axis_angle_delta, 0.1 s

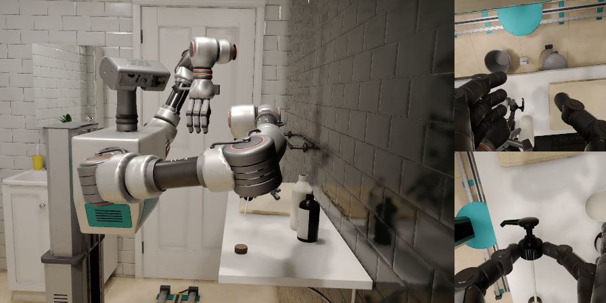R 418 -14 1125, 11 23 -97, 99 -14 8, 21, tips 0 -19 144, 23 87 141, 0 20 145, -23 87 141. L 267 63 1313, 0 1 -100, 19 98 0, 56, tips 0 38 145, 23 -36 146, 0 -36 146, -23 -36 146. Base. Camera 381 -1129 1419, -3 99 -15, 100 3 3

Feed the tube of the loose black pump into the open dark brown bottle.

right position: -0.5 -0.6 3.8; rotation: 0.88 -0.35 -0.32 9.5; gripper: 0.7; thumb: 0.0 2.9 -1.5; index: 0.0 0.0 0.0; middle: 0.0 -4.4 -2.7; ring: 0.0 0.0 0.0
left position: 0.0 0.0 0.1; rotation: -0.03 -0.01 1.00 7.8; gripper: 5.7; thumb: 0.0 0.0 0.0; index: 0.0 0.0 0.0; middle: 0.0 0.0 0.0; ring: 0.0 0.0 0.0
base: 0.0 0.0 0.0
